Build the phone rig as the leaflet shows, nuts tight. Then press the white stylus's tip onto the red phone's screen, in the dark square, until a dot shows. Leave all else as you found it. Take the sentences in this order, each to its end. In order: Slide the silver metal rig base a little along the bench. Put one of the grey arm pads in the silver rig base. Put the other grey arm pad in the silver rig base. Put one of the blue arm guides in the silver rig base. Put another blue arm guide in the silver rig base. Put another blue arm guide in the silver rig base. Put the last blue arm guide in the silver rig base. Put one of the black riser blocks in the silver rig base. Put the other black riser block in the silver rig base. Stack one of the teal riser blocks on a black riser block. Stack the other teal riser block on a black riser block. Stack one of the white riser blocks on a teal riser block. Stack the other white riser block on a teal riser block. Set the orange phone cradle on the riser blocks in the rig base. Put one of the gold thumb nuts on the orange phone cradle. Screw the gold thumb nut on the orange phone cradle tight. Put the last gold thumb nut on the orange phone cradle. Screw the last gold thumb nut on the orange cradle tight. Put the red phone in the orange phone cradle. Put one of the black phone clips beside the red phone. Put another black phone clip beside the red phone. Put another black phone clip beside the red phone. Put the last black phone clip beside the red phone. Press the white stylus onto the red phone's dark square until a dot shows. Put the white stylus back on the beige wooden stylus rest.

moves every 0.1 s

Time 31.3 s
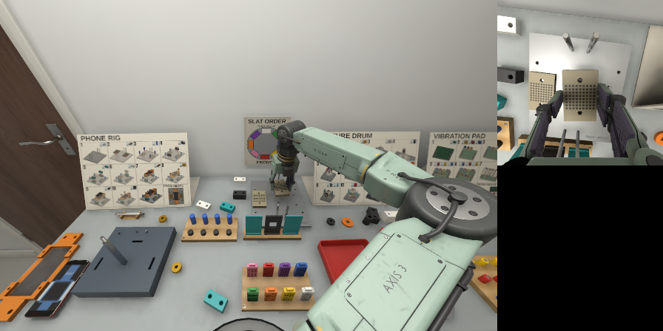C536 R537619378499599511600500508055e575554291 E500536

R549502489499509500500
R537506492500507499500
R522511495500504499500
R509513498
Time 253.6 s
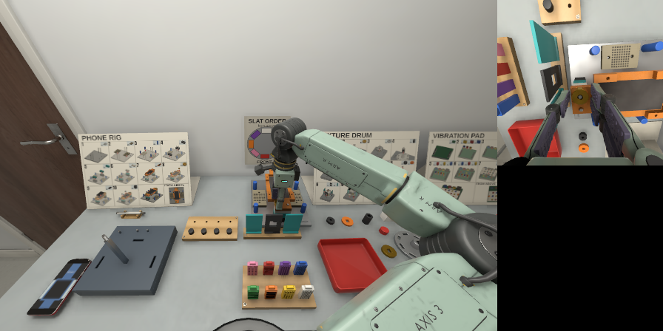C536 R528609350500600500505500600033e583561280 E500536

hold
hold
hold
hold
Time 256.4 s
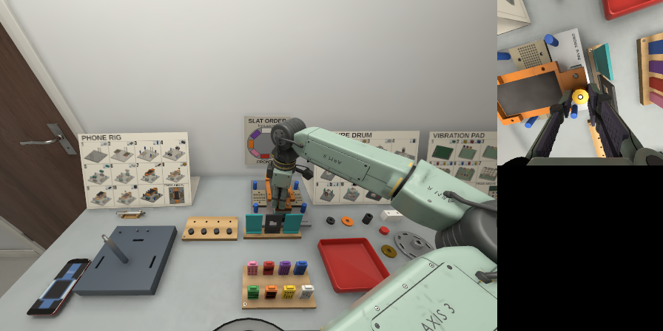C536 R528609350500600500475500403027e581552277 E500536

hold
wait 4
R500500500500501501515
R500500500500501501510
hold
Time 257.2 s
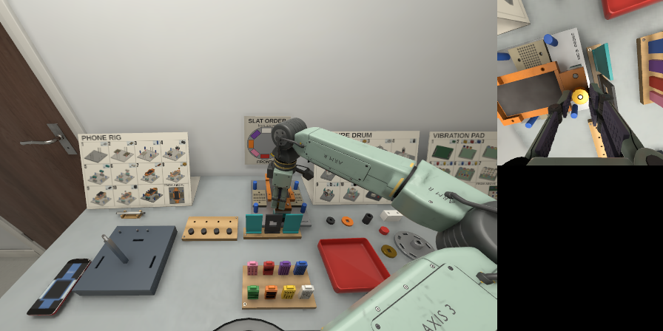C536 R528609350499600500474500404034e581552277 E500536

hold
hold
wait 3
R499489500
R496478499500498500538
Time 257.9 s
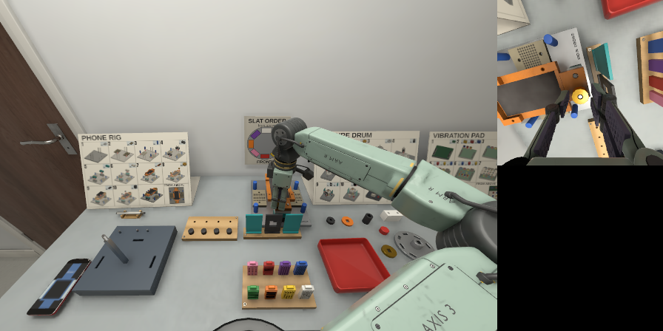C536 R528608350499600500473500404037e581552277 E500536

R482472494500494499500
R466474487500488499500
R450479482500483500500e488490517
R442487479499480500500e486493523
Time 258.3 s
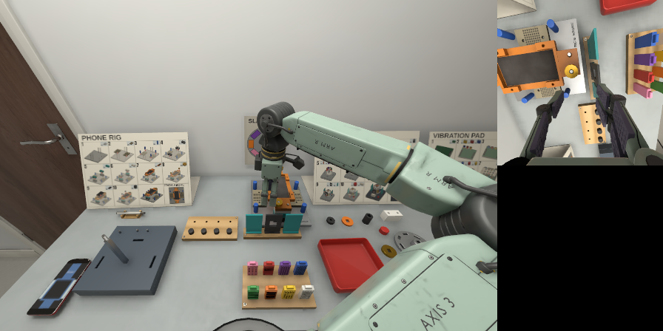C536 R518598347500600501485501401055e577546280 E500536

R437491477499478500500e481493529
R436493477500478500500e477492531
R436493477500478501500e473493534
R435493476499478501500e470505543
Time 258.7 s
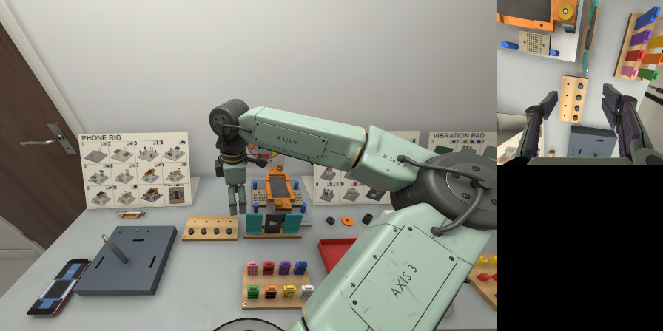C536 R490594337501600501519500402075e568543293 E500536

R436493477499478501500e465507546
R437494477500478501500e460501541
R437493477500478501500e454492535
R439493477500479500500e450491531
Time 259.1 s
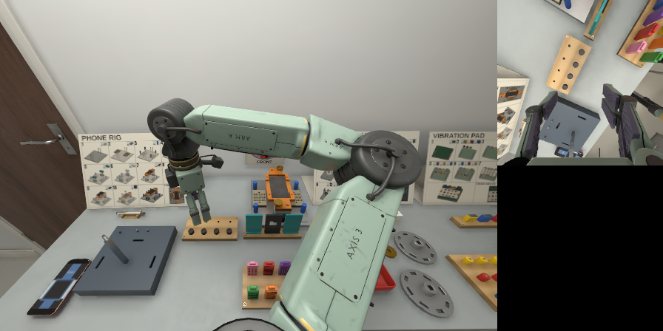C536 R464592327500600500548500412075e551543310 E500536

R438493478500478501500e443505537
R438494478500478501500e440510535
R438494478499478501500e438504527
R438494477500478500500e436496518
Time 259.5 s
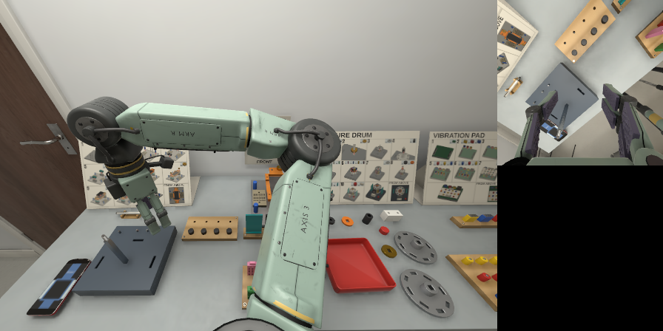C536 R442589319500600500570500429075e527543323 E500536

R437493477500478501500e435495511
R437493477500478501500e434496506
R437493477500479501500e434498501
R436493476501478501500e432499496
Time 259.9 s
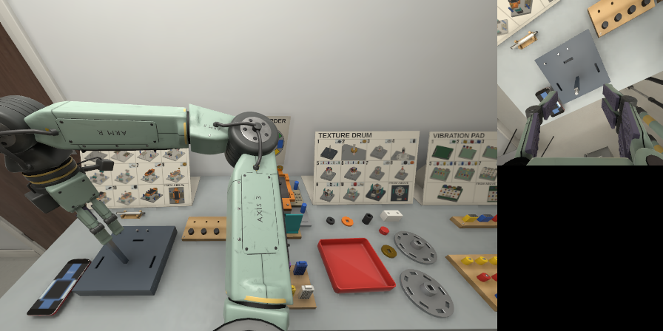C536 R416586310501600499589499454075e499542326 E500536

R436494477501478501500e434501491
R436496478500478501500e435503487
R440505479500480501500e442509486
R448517482500483501500
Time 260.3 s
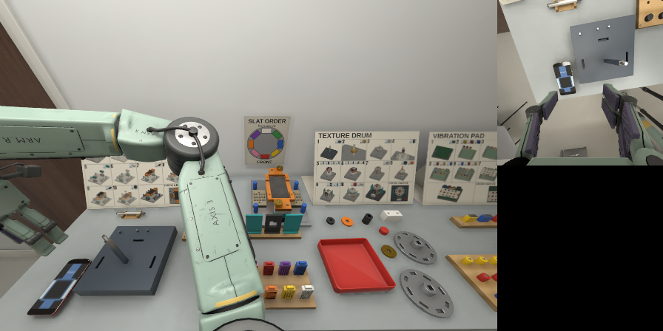C536 R390584300501600499599499483075e471543321 E500536

R463530487500487502500
R476539492501492502500
R488546498501496501500
R495548500
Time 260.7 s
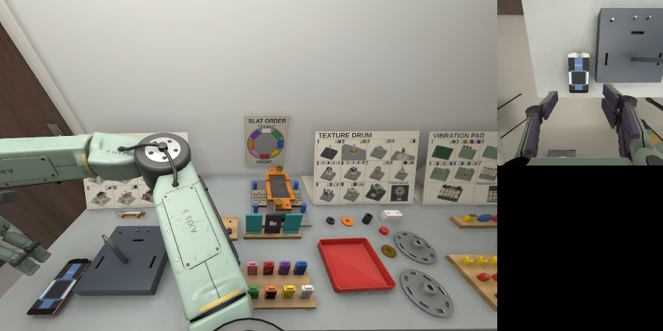C536 R376597295501600500600499500075e461551320 E500536

R500545501
R501539501500500501500
R500529501
R499520500
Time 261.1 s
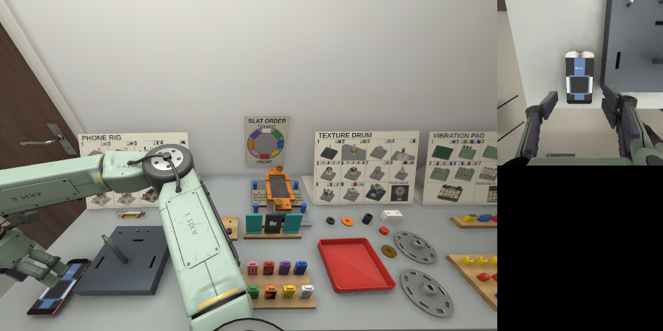C536 R375614295500600500600500501075e461558322 E500536

R500511501
hold
hold
hold
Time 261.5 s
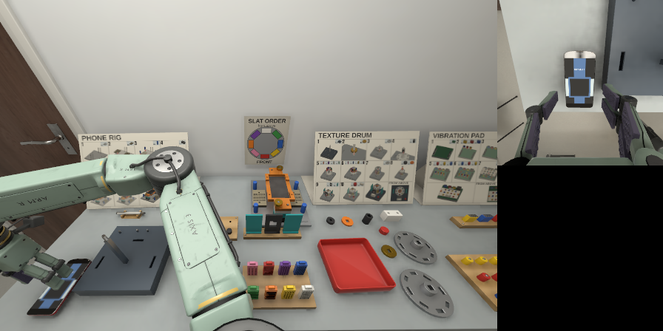C536 R375618295500600500600500501075e461559323 E500536

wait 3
R500510500
R499520501
R499527501
R499526501
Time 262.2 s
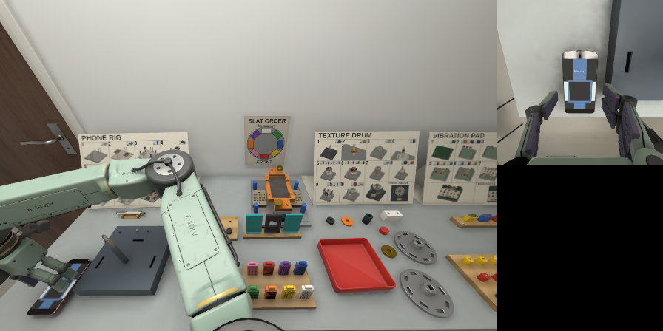C536 R375625295500600500600500500075e461562323 E500536

R500522500
R500518500
R500509501
hold
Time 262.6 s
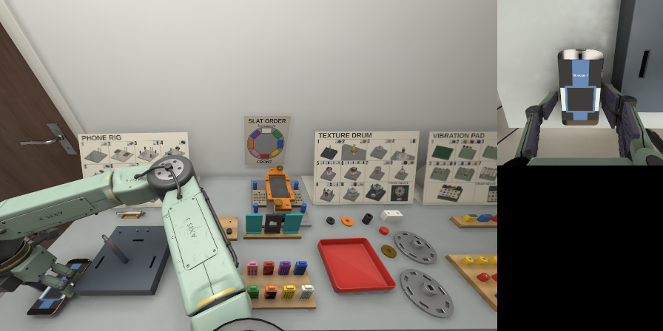C536 R375632295500600500600500501075e460565324 E500536

hold
R500500500
R500500500500501500487
hold
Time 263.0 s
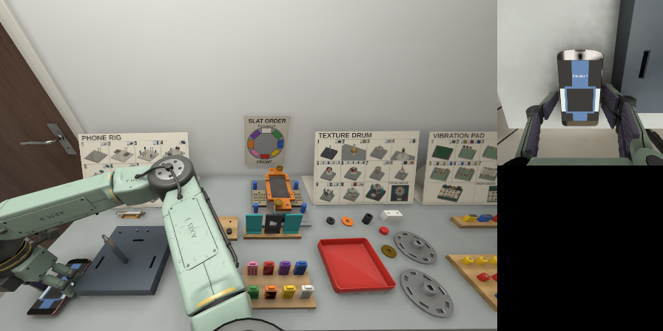C536 R375632296500600500600500500072e460565324 E500536

hold
hold
hold
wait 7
R500498500
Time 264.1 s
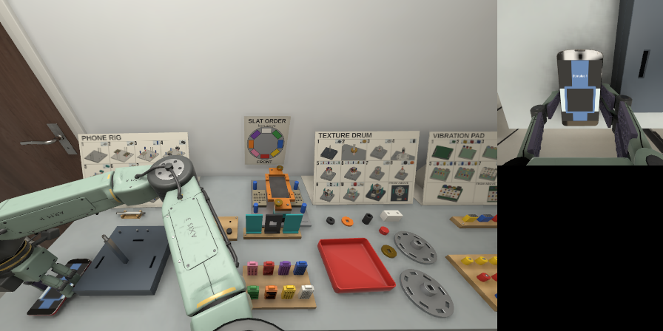C536 R375632296500600500600500500066e460565324 E500536

R500489500
R500475500
R500459500
R500447500e501479495
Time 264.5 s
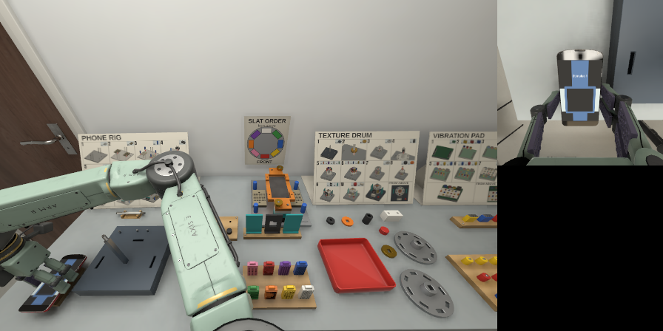C536 R375623296500600500600500500066e461561323 E500536

R500440499
R501438500
R508438503
R518443509
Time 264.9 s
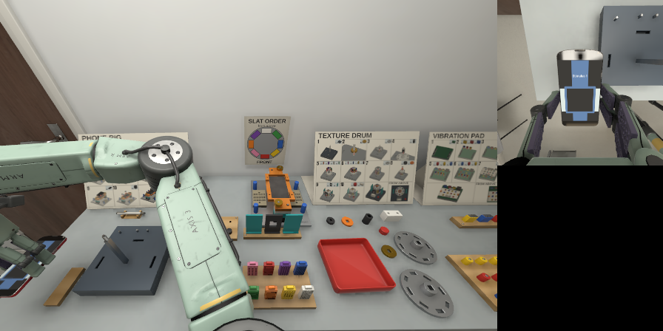C536 R375601296500600500600500500066e462550320 E500536

R533456518
R545472524
R553488528
R557498529e557505518
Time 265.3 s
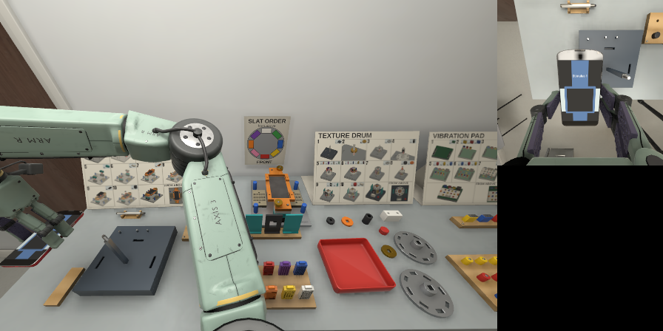C536 R393585304499600500600501500066e479544324 E500536

R559504530
R558505530
R558505530
R559504530
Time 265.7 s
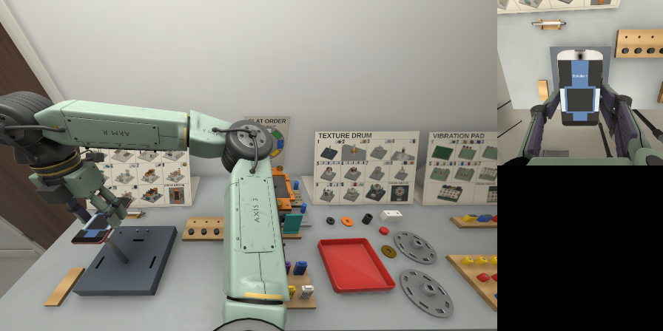C536 R416586317499600500600501500066e504547329 E500536

R560504529e558514499
R560504529e557517496
R559504529e558505487
R559503529e557499481
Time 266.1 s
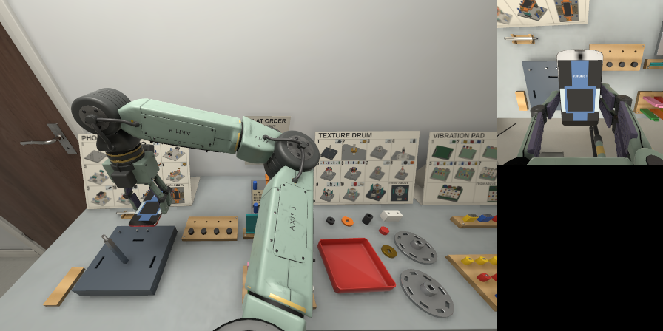C536 R441587328499600500600501500066e528552326 E500536

R558503528e553504480
R557504528e550499475
R558504530e547498472
R558502529e541501473
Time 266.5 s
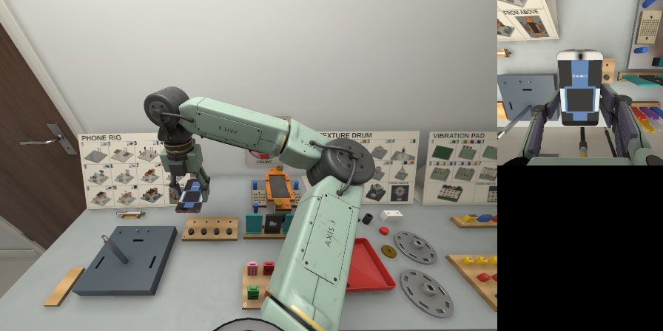C536 R461589338500600500600500500066e548552316 E500536

R559503530e537498471
R559504530e533499472
R558503529e529505476
R558504528e525502476
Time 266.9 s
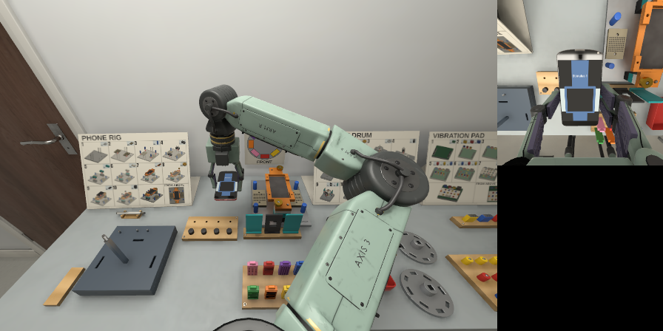C536 R488590352500600500600500500066e562553306 E500536

R558503529e520494475
R557502529
R557503529
R556507528
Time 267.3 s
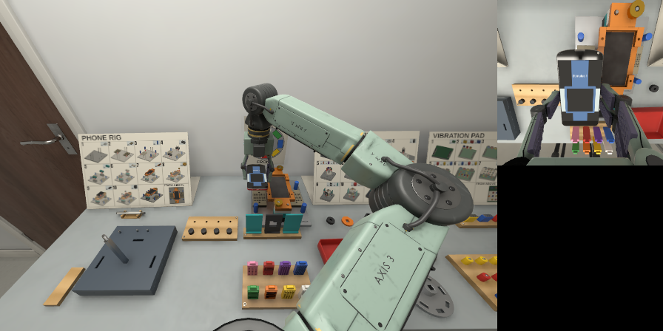C536 R512592363499600500600501500066e570553298 E500536

R553512526
R544517522
R530523516e505503495
R516527510e503500496
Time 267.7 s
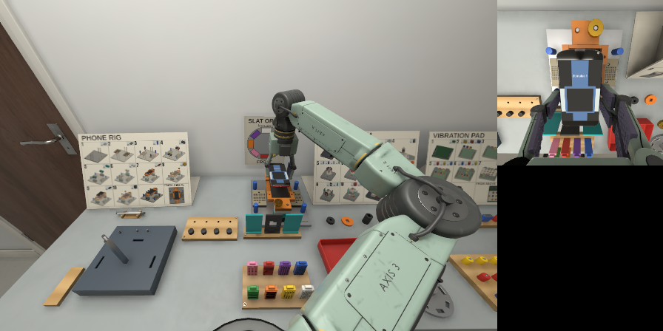C536 R530598372499600499600501500066e573557295 E500536

R506524504e503502497
R501519501
R499510500
hold
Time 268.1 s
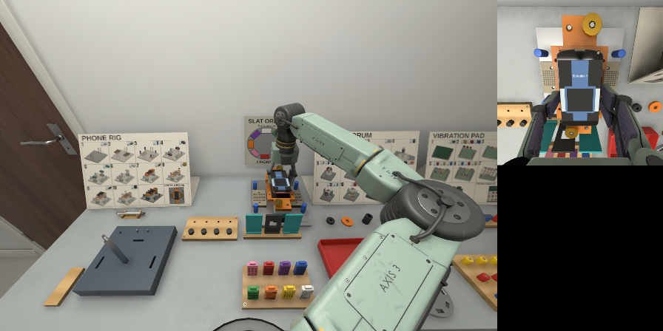C536 R532607373500600500600500500066e574559294 E500536

hold
R500499500
R500499500
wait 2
R499506500
R499512500500501500500
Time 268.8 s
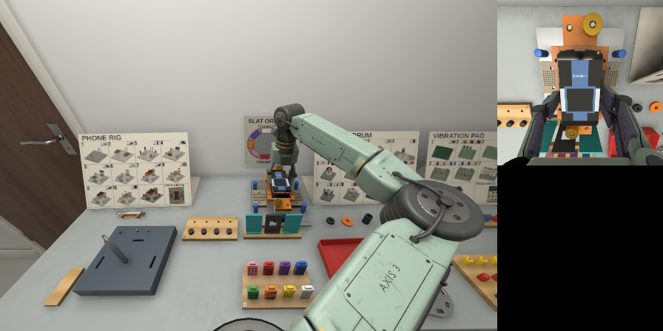C536 R532607374500600500600500500066e574559295 E500536

R500514500
R501510500
R500509500
R500508500
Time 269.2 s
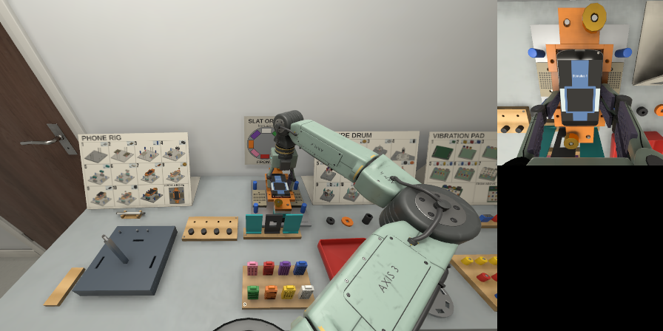C536 R532612374500600500600500499066e575562295 E500536

R500505500
hold
hold
R500500500500500500514
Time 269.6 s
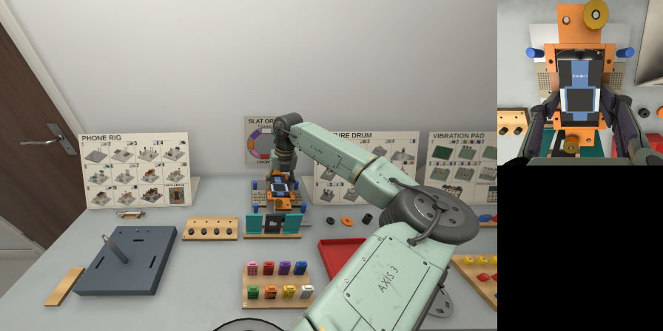C536 R532614374500600500600500499066e575562295 E500536

R500500500500500500509
hold
hold
hold
hold
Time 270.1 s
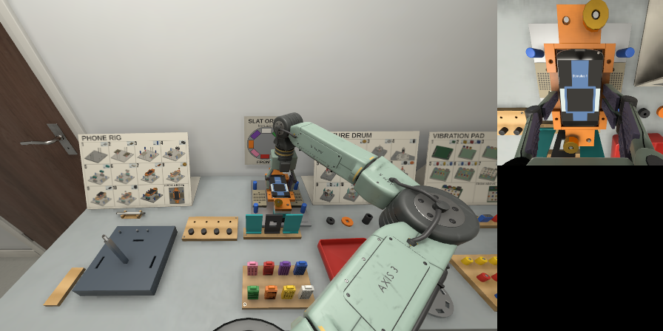C536 R532614374500600500600500499075e575562295 E500536

R499491499
R495482496500500500460
R484480487500500500460
R471485477500500500460
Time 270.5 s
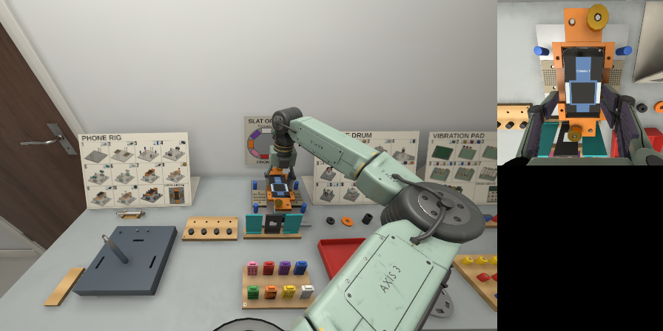C536 R531609372500600500600500499071e575559294 E500536

R462490470500500500460
R459493467
R457494465
R458495465
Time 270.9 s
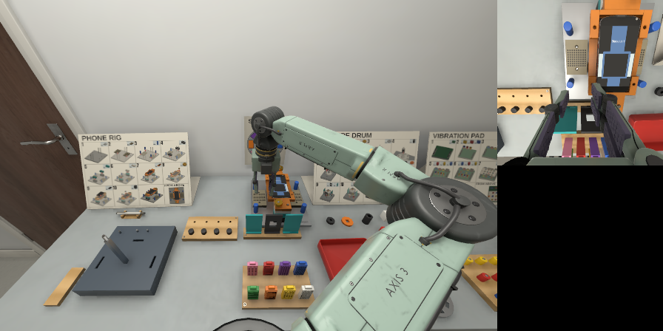C536 R513605358500600501600500499034e574555292 E500536

R457495466
R458496466
R457495466
R460498468
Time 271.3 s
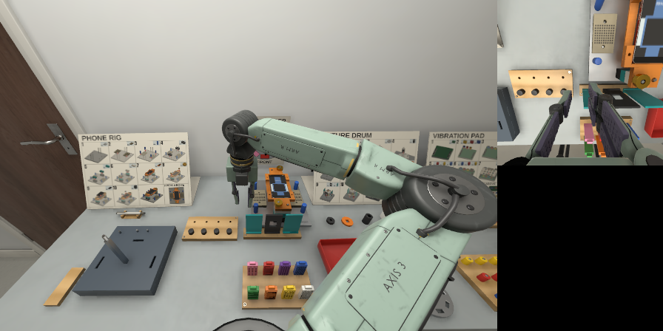C536 R498603346501600501600499499028e571550294 E500536

R468511474
R477526483
R488533491
R496531497
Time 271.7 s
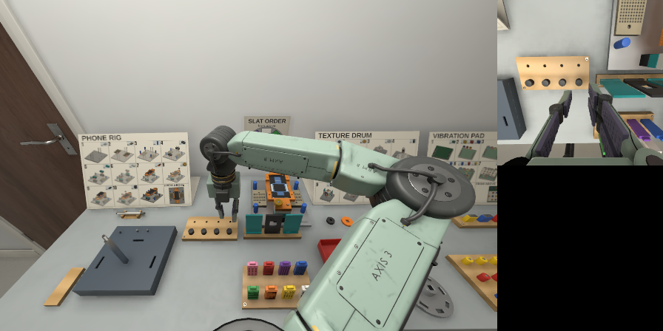C536 R486611336501600500600499499028e568550299 E500536

R500525500
R500518500
R499509500
R500503500
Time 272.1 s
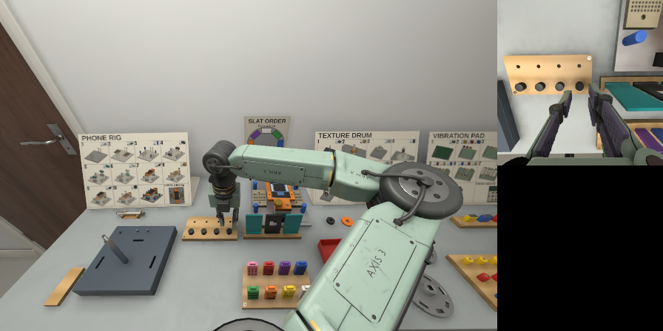C536 R485619336500600500600500499028e568553300 E500536

hold
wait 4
R499509501e501508503
R499517501
R499523501
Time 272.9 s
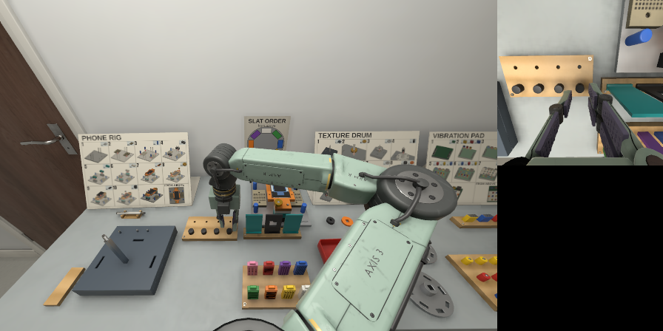C536 R485622337500600500600500499028e568556301 E500536

R499522501
R499518500
R500513500
R500507500
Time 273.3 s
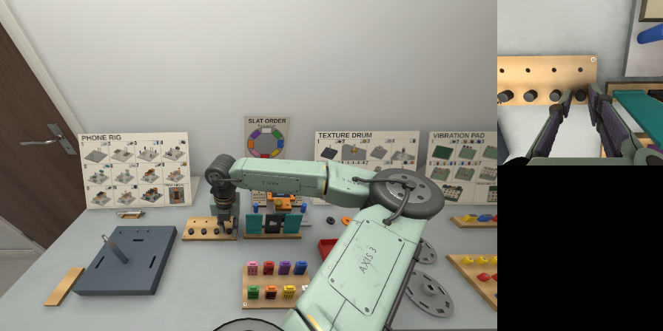C536 R485630337500600500600500499028e568559302 E500536

R500503499
hold
hold
R500500501500500500481
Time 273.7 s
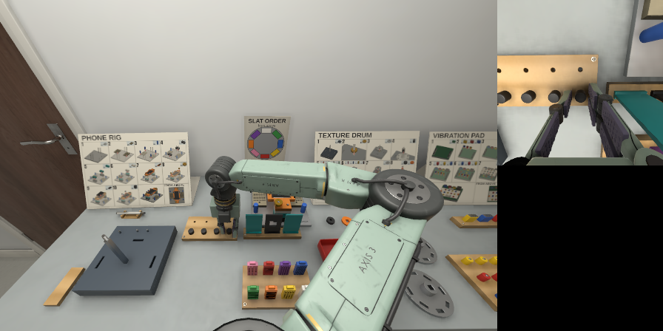C536 R485630337500600500600500499028e568559302 E500536

hold
R500500500
hold
hold
